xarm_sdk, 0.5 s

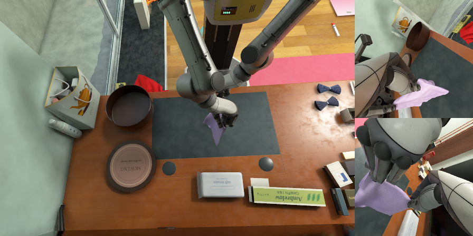R 659 -131 184, 40 3 -92, -1 100 3, 0, tips 17 42 135, 18 58 136, 7 48 68, -11 47 60. L 555 -138 161, 39 -3 -92, 2 100 -3, 0, tips 17 -40 136, 18 -56 136, 7 -49 67, -11 -47 60. Camera 882 -266 856, -36 -5 -93, 3 100 -7
right.set_servo_cartesian([658.8, -131.0, 183.9, 178.1, 23.5, 179.9])
right.set_gripper_position(0)
right.move_thumb(17.1, 42.2, 135.1)
right.move_index(18.2, 57.9, 136.3)
right.move_middle(7.2, 48.4, 67.7)
right.move_ring(-10.6, 46.8, 60.4)
left.set_servo_cartesian([555.1, -137.7, 160.6, -178.3, 23.2, 179.8])
left.set_gripper_position(0)
left.move_thumb(16.7, -40.0, 135.6)
left.move_index(18.0, -55.6, 135.7)
left.move_middle(7.1, -49.2, 67.0)
left.move_ring(-11.3, -47.3, 59.7)

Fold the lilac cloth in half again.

right.set_servo_cartesian([605.4, -79.5, 207.7, 178.0, 18.8, 180.2])
right.move_thumb(23.4, 87.3, 109.4)
right.move_index(27.0, 13.1, 108.5)
right.move_middle(7.2, 47.6, 68.5)
left.set_servo_cartesian([506.6, -86.3, 167.5, -178.3, 18.5, 179.7])
left.move_thumb(22.7, -85.1, 111.6)
left.move_index(27.1, -14.6, 109.7)
left.move_middle(7.1, -49.2, 67.1)
